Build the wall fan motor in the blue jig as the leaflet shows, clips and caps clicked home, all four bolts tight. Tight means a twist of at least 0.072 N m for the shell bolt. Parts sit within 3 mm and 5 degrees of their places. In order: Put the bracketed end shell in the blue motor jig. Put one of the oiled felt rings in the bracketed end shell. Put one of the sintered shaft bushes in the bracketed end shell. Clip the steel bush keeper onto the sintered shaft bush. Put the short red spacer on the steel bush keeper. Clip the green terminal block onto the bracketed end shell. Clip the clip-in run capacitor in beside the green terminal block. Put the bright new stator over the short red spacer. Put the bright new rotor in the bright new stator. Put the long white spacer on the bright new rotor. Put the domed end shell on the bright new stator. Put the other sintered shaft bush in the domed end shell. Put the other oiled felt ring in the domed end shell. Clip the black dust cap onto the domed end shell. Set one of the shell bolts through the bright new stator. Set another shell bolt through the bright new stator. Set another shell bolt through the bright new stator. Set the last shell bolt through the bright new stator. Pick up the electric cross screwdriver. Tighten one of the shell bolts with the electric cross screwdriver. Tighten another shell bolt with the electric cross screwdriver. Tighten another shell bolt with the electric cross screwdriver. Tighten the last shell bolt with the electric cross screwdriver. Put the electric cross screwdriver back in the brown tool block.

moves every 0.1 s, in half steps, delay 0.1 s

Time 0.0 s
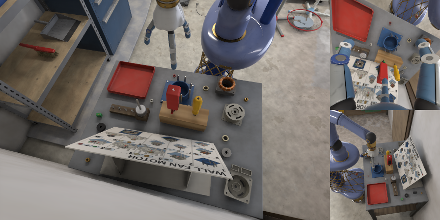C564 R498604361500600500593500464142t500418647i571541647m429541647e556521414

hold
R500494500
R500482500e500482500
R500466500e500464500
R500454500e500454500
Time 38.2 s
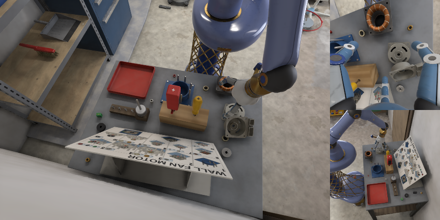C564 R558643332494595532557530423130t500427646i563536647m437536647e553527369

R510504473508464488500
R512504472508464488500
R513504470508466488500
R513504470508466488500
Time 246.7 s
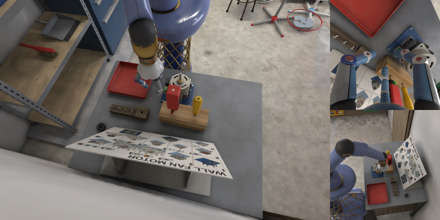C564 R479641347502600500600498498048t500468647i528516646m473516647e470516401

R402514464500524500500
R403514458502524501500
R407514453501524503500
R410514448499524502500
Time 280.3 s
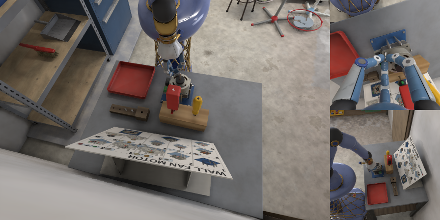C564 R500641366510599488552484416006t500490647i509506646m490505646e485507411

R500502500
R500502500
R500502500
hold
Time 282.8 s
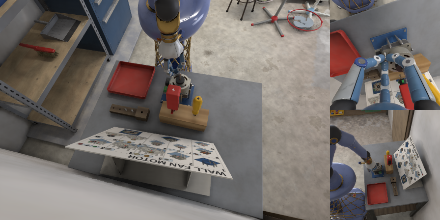C564 R500641366506599485552484416006t500491646i510506646m490506646e489506412

hold
R500500500498498499500
R500500500497498498500
hold
R499500502499500497500
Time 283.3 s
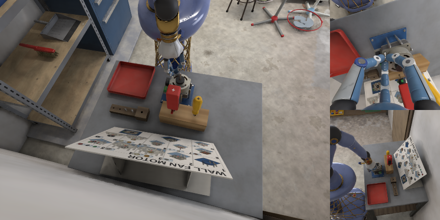C564 R500641366507598483552482417006t500491646i510506646m490506646e488506412

R500502500
R500504500
R500504500t500502500i496498498m504498498
hold
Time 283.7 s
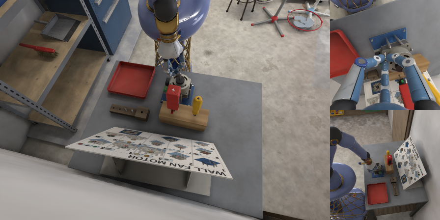C564 R500642366508598483552482417006t500490646i510506646m490506646e487507412

hold
hold
hold
R500502500
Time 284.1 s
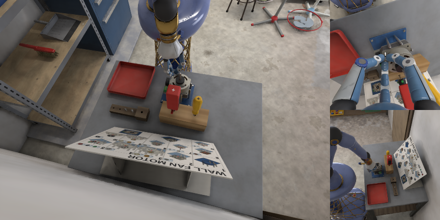C564 R500642366508598483552482417006t500490647i510506646m490506646e487507412

R500504500
R500504500
R500504500
R500504500
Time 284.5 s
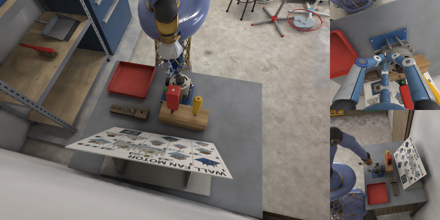C564 R500643366508598483552482417006t500490647i510506646m490506646e488507411

Rt500502499i497498499m503499499
Rt500501500i499499500m501500500
Rt500499500i501500500m499500500
Rt500498500i501501500m499500500
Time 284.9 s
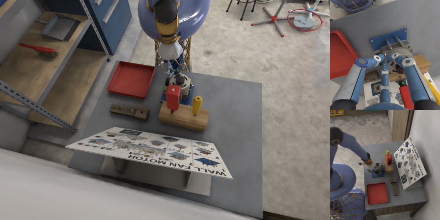C564 R500643366508598483552482417007t500490647i510506647m489506647e488508410

Rt500498500i502501500m498501500
Rt500498500
Rt500497500
hold
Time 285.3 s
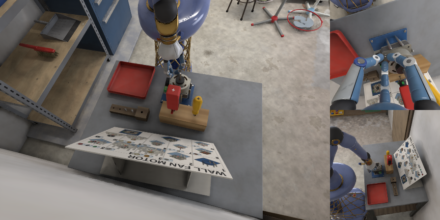C564 R500643366508598483552482417012t500486647i512507647m488507647e488508410

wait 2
R500498500
R499488502
R498480503
R497478505
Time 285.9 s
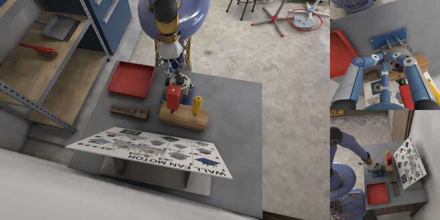C564 R500642366508598483552482417013t500485647i512507647m487507647e487507411

R498482503
R501488503
hold
hold
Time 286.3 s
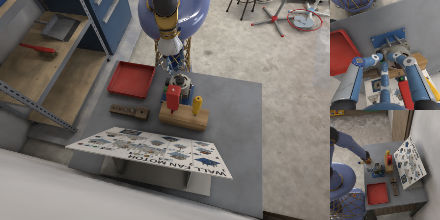C564 R500638367508598483552482417013t500485647i512507647m487507647e487505415

hold
hold
R483494489502498501500t500498500i502501500m498501500
R463492476501496503500
R440500460502490504500
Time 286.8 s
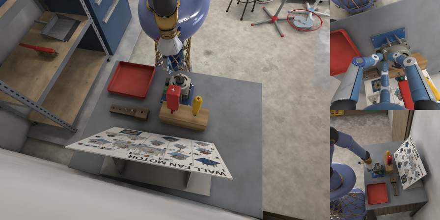C564 R498638365507598484553482417015t500484647i513507647m487507647e485505415

R423512449506484506500
R414522441507480507500
R411524439509476508500
R410526440509474508500
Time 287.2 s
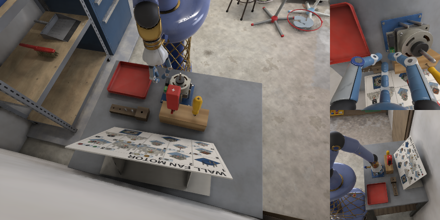C564 R482641355506599489563488424017t500483647i514508647m486508647e475512406

R410528440509474508500
R412530442509474508500
R414530441507476507500
R419532444506480506500
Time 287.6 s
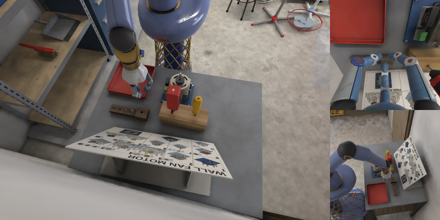C564 R465646344503600496576495435017t500483647i514508647m486508647e467520398

R426534449504484505500
R448532463502490504500
R468526479501494503500
R487516491
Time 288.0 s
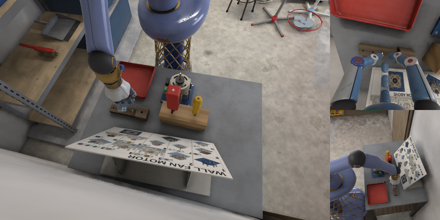C564 R450653334501600501583500444017t500483647i514508647m486508647e458532391

hold
R501500498
hold
hold
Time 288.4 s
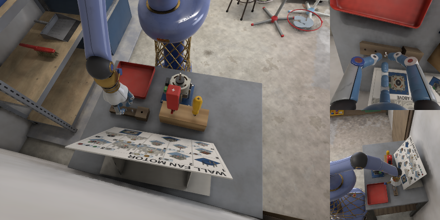C564 R448655333500600501584500445017t500483647i514508647m486508647e458534389

hold
R503512499
R503524499
R501526498
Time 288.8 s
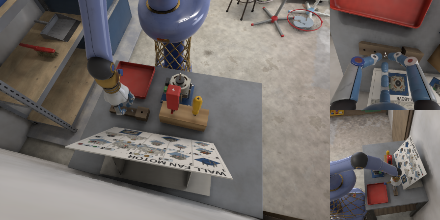C564 R449657333500600500584500445017t500483647i514508647m486508647e458535389

R500522500
R500512500
hold
hold
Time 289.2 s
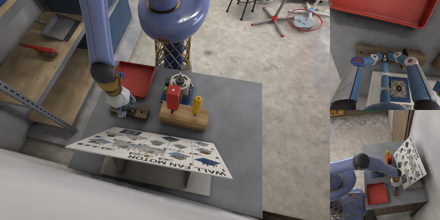C564 R449661333500600500584501445017t500483647i514508647m486508647e457538387

Rt500504500i497498500m503499500
Rt500506500i495497500m505498500
Rt500506500i495497500m505498500
Rt500506500i495497500m505497500
Rt500506499i494497499m505497499
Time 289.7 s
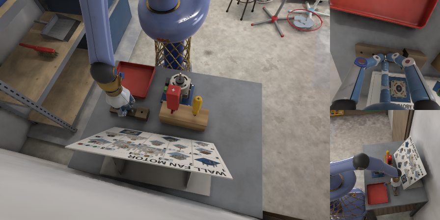C564 R449661333500600500584501445007t500489647i510506647m489506647e457538387

Rt500503498i495497497m504497497
Rt500503497i494497496m505497496
Ri495497496
hold
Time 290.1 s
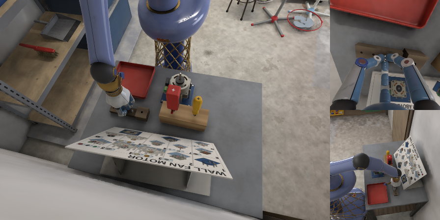C564 R449661333500600500584501445005t500490647i509505647m490506647e457538387

R500500500m505498498
hold
R500498500
R500484500
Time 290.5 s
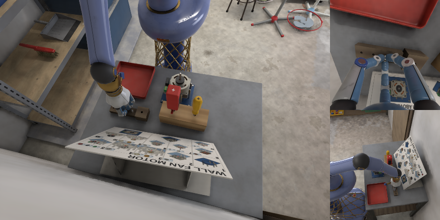C564 R449661333500600500584501445005t500490646i509505647m490506647e457538387

R500470500
R499466502
R500472500
R500484500
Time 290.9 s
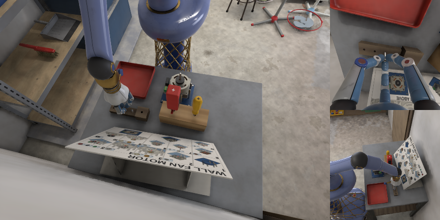C564 R449655333500600500584500445005t500490646i509505647m490506647e458534390

R500492500
hold
hold
hold
R511494512
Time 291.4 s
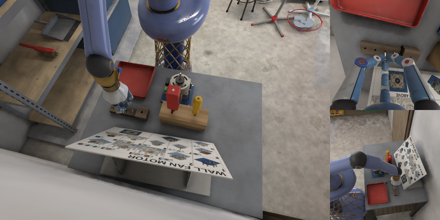C564 R448654333500600500584501445005t500490646i509505647m490506647e458534390

R523488527
R537478549497498501500t500503499i496499498
R549470564
R559462575496496502500
